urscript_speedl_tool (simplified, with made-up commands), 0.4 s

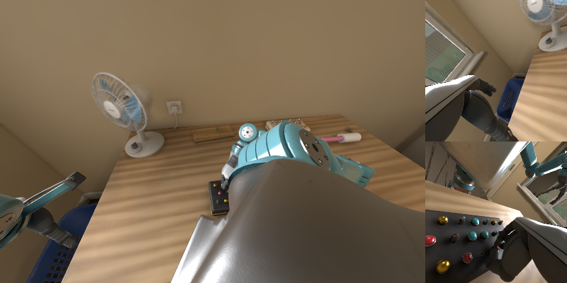R 67 513 313, -4 100 -4, -68 -6 -73, 3, tips 18 34 106, 18 58 108, 6 45 63. L -335 337 100, 0 100 0, 93 0 -38, 96, tips 15 12 123, 21 -106 124, 4 -106 125. Base. Head -68 42. Camera 562, 0 67 75, 100 0 0

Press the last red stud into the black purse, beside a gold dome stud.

right: speedl(in_tool([-0.003, 0.000, 0.016, 0.00, 0.00, 0.00]), a=5)
right: rq_move(255)
right: set_thumb([-0.003, 0.000, -0.003])
right: set_index([0.001, -0.002, -0.001])
right: set_middle([0.000, 0.000, 0.000])
left: speedl(in_tool([0.000, 0.000, 0.000, 0.00, 0.00, 0.00]), a=5)
left: rq_move(0)
left: set_thumb([0.000, 0.000, 0.000])
left: set_index([0.000, 0.000, 0.000])
left: set_middle([0.000, 0.000, 0.000])
set_base([0.000, 0.000, 0.000])
set_head([0.00, 0.00])
